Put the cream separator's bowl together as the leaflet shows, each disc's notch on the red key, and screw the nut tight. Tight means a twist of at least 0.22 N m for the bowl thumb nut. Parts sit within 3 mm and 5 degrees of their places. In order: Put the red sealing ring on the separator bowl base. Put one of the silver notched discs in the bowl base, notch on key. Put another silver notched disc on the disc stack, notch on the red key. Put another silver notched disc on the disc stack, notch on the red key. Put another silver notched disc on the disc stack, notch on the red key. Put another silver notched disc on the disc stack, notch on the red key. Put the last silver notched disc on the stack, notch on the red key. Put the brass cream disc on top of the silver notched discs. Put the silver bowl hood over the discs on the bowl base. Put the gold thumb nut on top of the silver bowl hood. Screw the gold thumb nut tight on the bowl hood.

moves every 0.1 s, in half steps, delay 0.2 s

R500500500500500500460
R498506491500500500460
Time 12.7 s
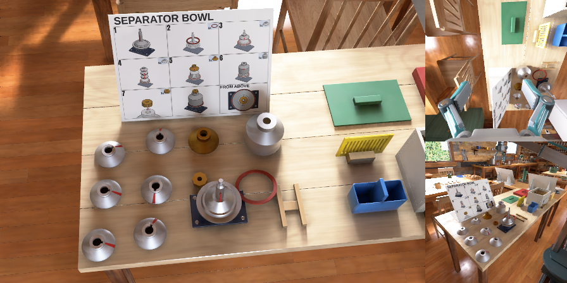C560 R579675477500600500512500401096e587626454

R492516478498500500460
R479538451498500500460
R464562420496500499460
R453584392494500497460
R447598372493500497473
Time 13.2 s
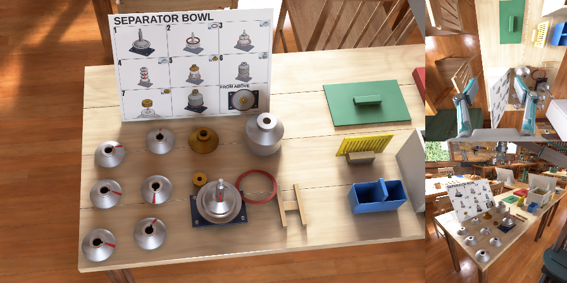C560 R578678473500600499512499401064e586628452

R444604363493500497500
R441606359493500497500
R441608359493500497500
R441606359493500497500
R441608359490500498500
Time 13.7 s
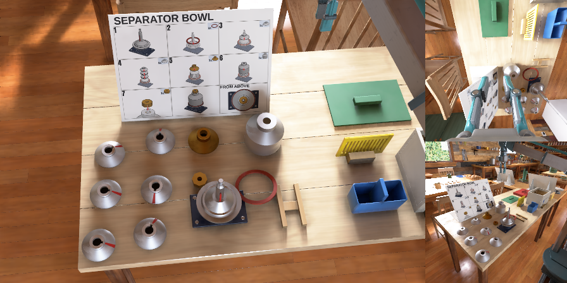C560 R567697448502600495512495401030e577645431

R441606359490500498500
R441608359490500498500
R439608358493500497500
R441608359493500497500
R441608357493500497500
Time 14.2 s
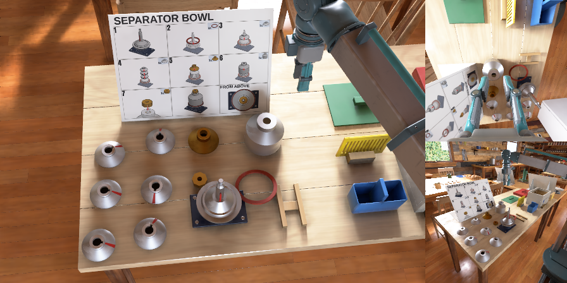C560 R555719421504599489511489401030e567664408

R441606359492500499500
R441608359492500499500
R442610363492500499500
R445612370492500499500
R454608388492500499500
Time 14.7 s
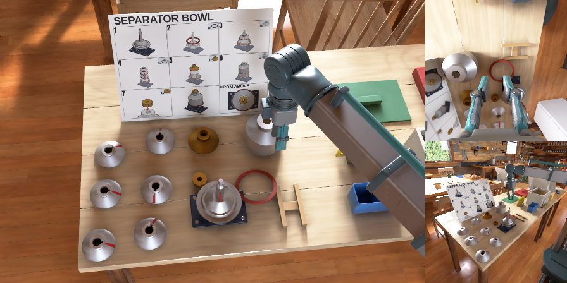C560 R544740393506599485511484402030e557683384

R464600410494500499500
R477584441
R488564467
R494542487498500500500
R499526496
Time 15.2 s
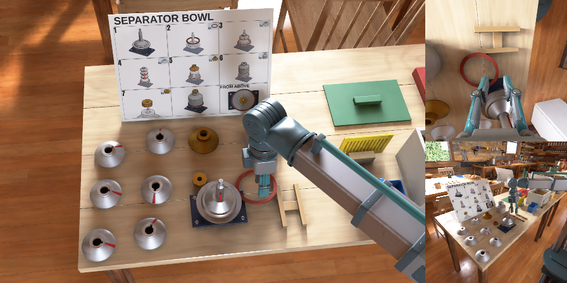C560 R536760374508598481511480403030e549701368

hold
hold
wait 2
R500510498
R501520496
R501536492
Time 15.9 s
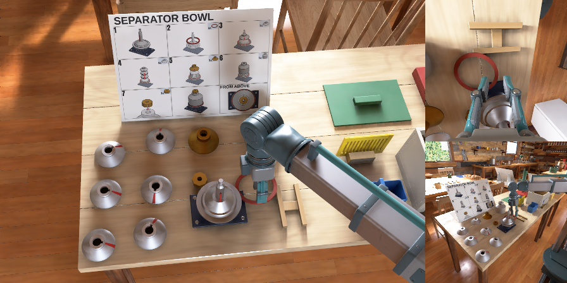C560 R536764373508598480511479403030e549706367

R502544490
R503542493
R503532494
hold
R500508498
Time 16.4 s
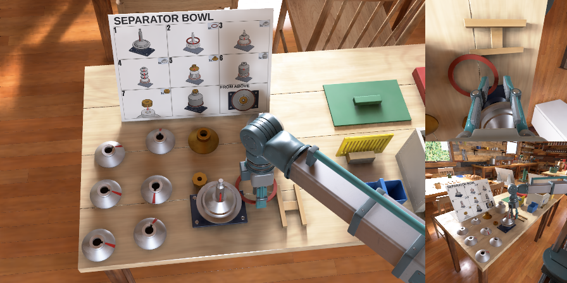C560 R536770372508598480511479403030e549711366

hold
hold
hold
R500500500500500500470
hold
hold
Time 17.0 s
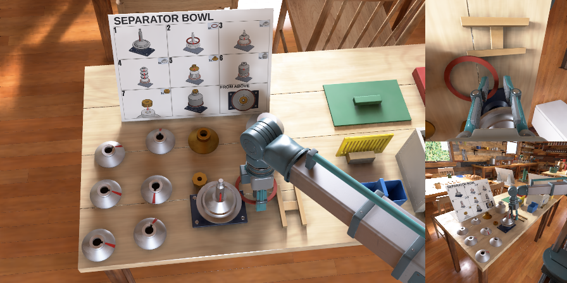C560 R536772371508598480511479403030e549713365

hold
hold
hold
R500498500
R500486500502500500500
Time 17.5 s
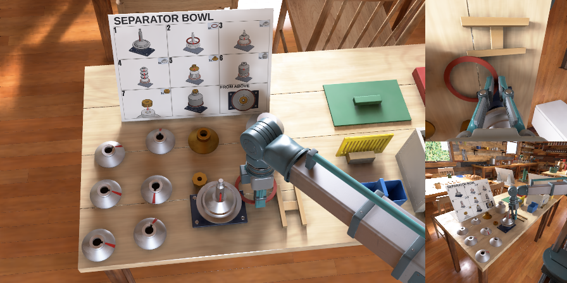C560 R536772371508598480511479403010e549713365

R500466500
R496432497506500501500
R493398497507500503500
R483368491509500504500
R477350483511500504500
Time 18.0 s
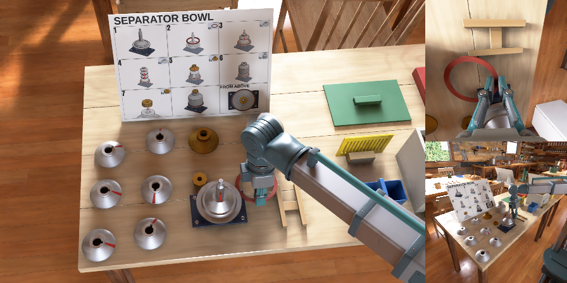C560 R536768371508598481511480403009e549709364

R464344475511500504500
R455344467513500505500
R439358458513500505500
R426380451513500507500
R415430443511500506500
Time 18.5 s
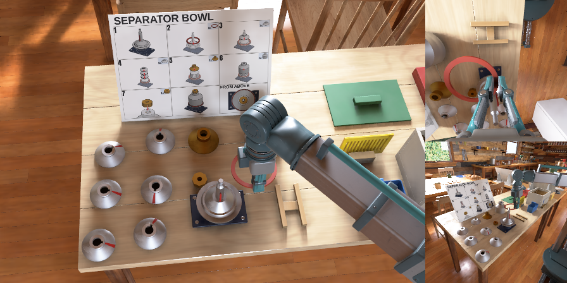C560 R530737367505599490512489401009e545680355

R413484441509500506500
R426548450509500504500
R446590463507500503500
R469606480506500503500
R484600489504500503500
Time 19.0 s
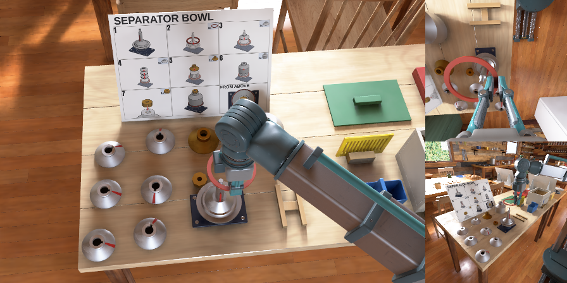C560 R516728358502600497512497401009e535675346

R494576497
R498554498
R500530500
hold
hold
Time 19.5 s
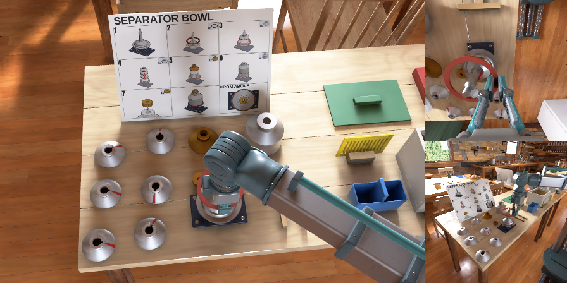C560 R512746355501600499512499401009e533689342

hold
hold
R500516500
R500534500
R500558502
R500572502
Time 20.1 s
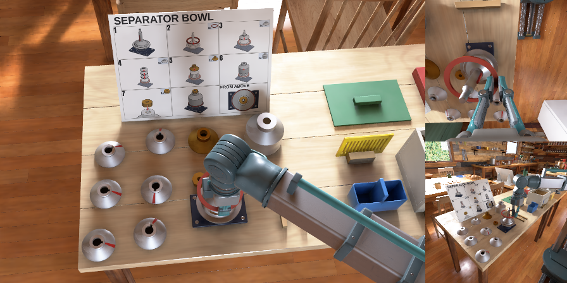C560 R512748355500600500512499401009e533691342

R500568502
R500554502
R500534500
R500518500
hold
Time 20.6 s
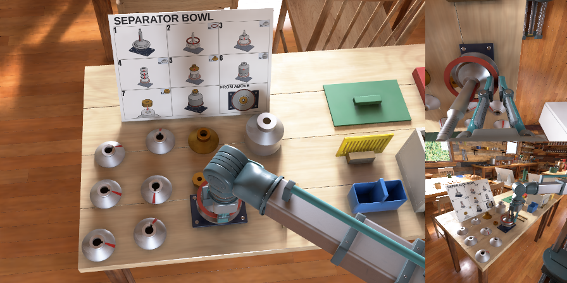C560 R512760356501600499512499401009e532701342

R500502500502500500500
R500502500
hold
hold
R500502500500500500514
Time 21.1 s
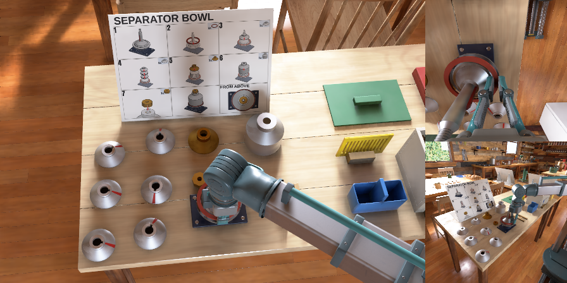C560 R512762356500600500512500401009e533703342

R500502500500500500506
hold
hold
hold
hold
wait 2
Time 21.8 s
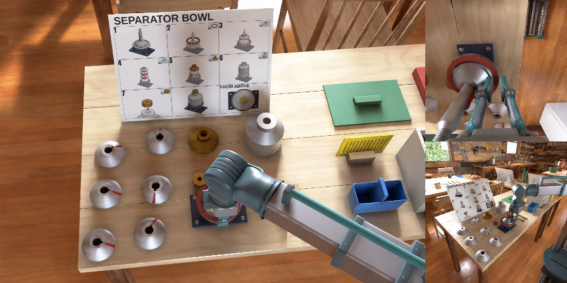C560 R512762355500600500512500401015e533703342

hold
R500490500
R501478496
R503458482
R504446470
R504448466
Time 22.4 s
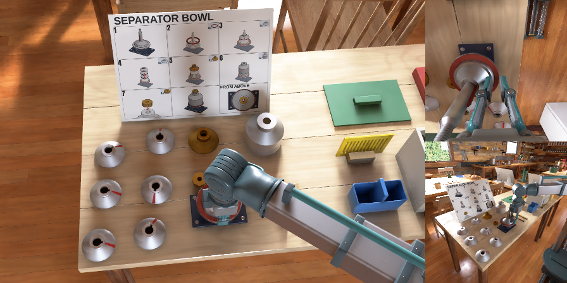C560 R512760355500600500512500401015e533702342

R504458470
R502476480
hold
hold
hold
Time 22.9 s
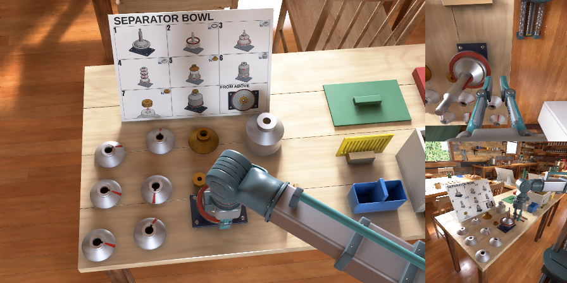C560 R513752350500600501512501401015e534695337

hold
R487500493500500500540
R466502484500500500540
R429506468500500500540
R392510457500500500537
R359512461
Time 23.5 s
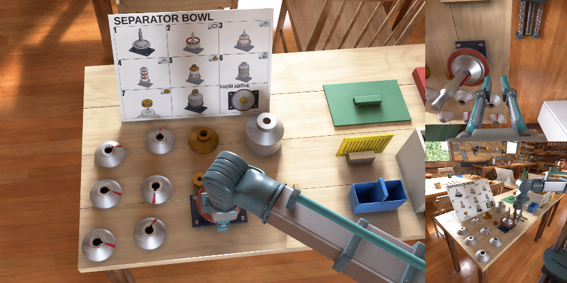C560 R510752349500600500512500401024e532694336

R340514476
R338518508
R349524535
R379538547
R411550542
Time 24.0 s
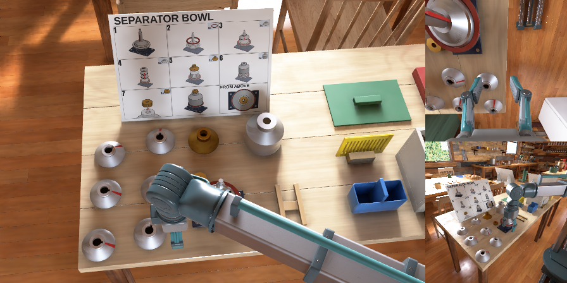C560 R483754344501600501512501401056e508696332

R448552527
R475544514
R491528504
hold
hold
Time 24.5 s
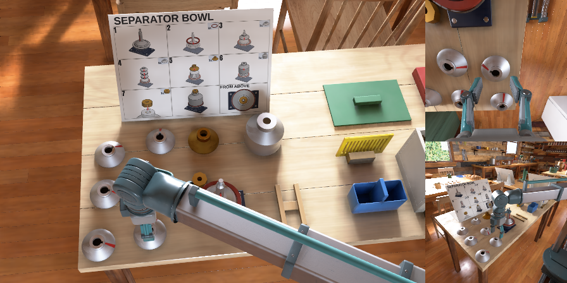C560 R468763351501600500512500401056e491704340

hold
hold
R500510500
R500522500
R502536502
R502544502
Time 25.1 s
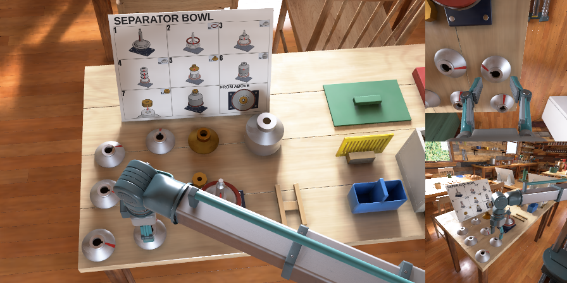C560 R468765351500600500512500401056e491706340

R500542502
R500534500
hold
R500510500
hold
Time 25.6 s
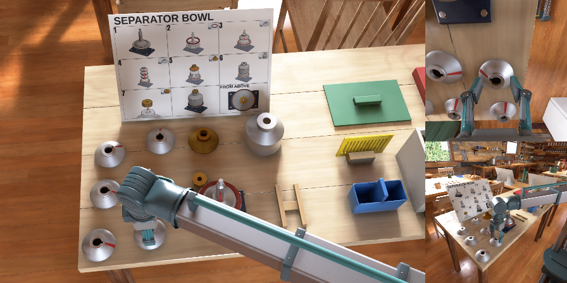C560 R468772351500600500512500401056e491712340

hold
R500500500
hold
R500500500500500500460
R500500500500500500460
R500500500500500500460
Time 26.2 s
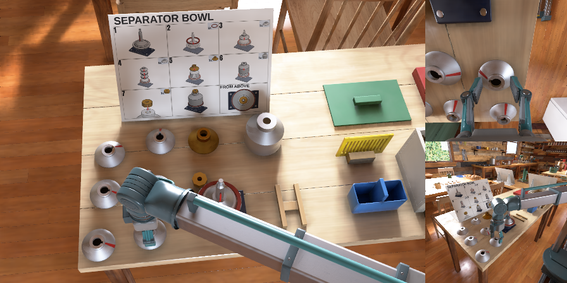C560 R468773351500600500512500401056e491713340

R500500500500500500460
R500500500500500500462
hold
R500500500500502500500
R500488500500512500500
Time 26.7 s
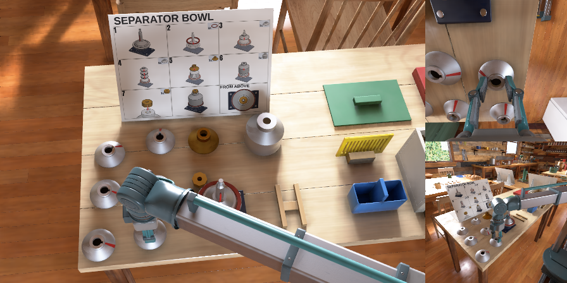C560 R468773351500600500512500401036e491713340

R502472500500528500500
R509440504500556500500
R521412508500586500500
R543388518500616500500
R562374526500636500500
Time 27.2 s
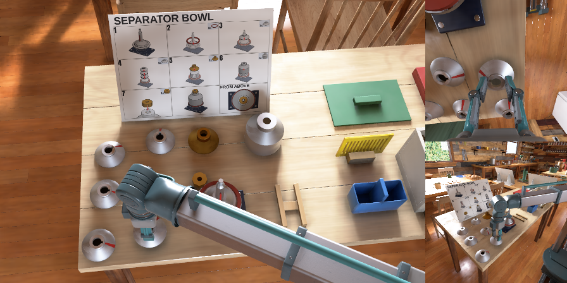C560 R469768351500600500494500400036e491710340

R580366531500648500500
R585364534500654500500
R589366535500654500500
R591372537500656500500
R596382540500654500500
